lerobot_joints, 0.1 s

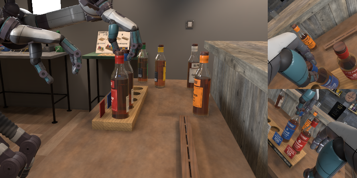R joints 111 114 -75 128 96 -34 0, 540 -520 197, 33 8 -94, 91 24 34, 60, tips 21 18 153, 30 98 155, 6 98 155. L joints 135 -7 -87 79 64 -87 79, 723 -351 230, 2 2 -100, -99 13 -1, 17, tips 21 -40 153, 30 -77 154, 6 -78 154. Torso joints 355. Camera 765 -1247 335, -1 97 -25, 100 1 0
{"right_j1.pos": 110.7, "right_j2.pos": 113.8, "right_j3.pos": -75.0, "right_j4.pos": 127.7, "right_j5.pos": 96.4, "right_j6.pos": -33.6, "right_j7.pos": -0.3, "right_grip.pos": 50, "right_thumb_x.pos": 21.1, "right_thumb_y.pos": 17.9, "right_thumb_z.pos": 152.9, "right_index_x.pos": 29.8, "right_index_y.pos": 98.2, "right_index_z.pos": 154.6, "right_middle_x.pos": 5.6, "right_middle_y.pos": 98.3, "right_middle_z.pos": 154.8, "left_j1.pos": 134.6, "left_j2.pos": -6.9, "left_j3.pos": -87.5, "left_j4.pos": 79.2, "left_j5.pos": 64.3, "left_j6.pos": -87.0, "left_j7.pos": 78.9, "left_grip.pos": 14, "left_thumb_x.pos": 20.8, "left_thumb_y.pos": -39.9, "left_thumb_z.pos": 152.9, "left_index_x.pos": 29.8, "left_index_y.pos": -76.6, "left_index_z.pos": 154.5, "left_middle_x.pos": 5.8, "left_middle_y.pos": -77.6, "left_middle_z.pos": 154.0, "t1.pos": 355.4}

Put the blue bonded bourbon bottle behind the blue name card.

{"right_j1.pos": 110.7, "right_j2.pos": 113.8, "right_j3.pos": -75.0, "right_j4.pos": 127.7, "right_j5.pos": 96.4, "right_j6.pos": -33.6, "right_j7.pos": -0.3, "right_grip.pos": 50, "right_thumb_x.pos": 21.2, "right_thumb_y.pos": 17.5, "right_thumb_z.pos": 153.0, "right_index_x.pos": 30.0, "right_index_y.pos": 98.6, "right_index_z.pos": 154.6, "right_middle_x.pos": 5.6, "right_middle_y.pos": 98.4, "right_middle_z.pos": 154.8, "left_j1.pos": 134.6, "left_j2.pos": -6.9, "left_j3.pos": -87.4, "left_j4.pos": 79.1, "left_j5.pos": 64.3, "left_j6.pos": -87.1, "left_j7.pos": 78.8, "left_grip.pos": 2, "left_thumb_x.pos": 21.8, "left_thumb_y.pos": -48.9, "left_thumb_z.pos": 150.4, "left_index_x.pos": 29.8, "left_index_y.pos": -70.1, "left_index_z.pos": 152.5, "left_middle_x.pos": 5.8, "left_middle_y.pos": -74.1, "left_middle_z.pos": 153.0, "t1.pos": 355.5}
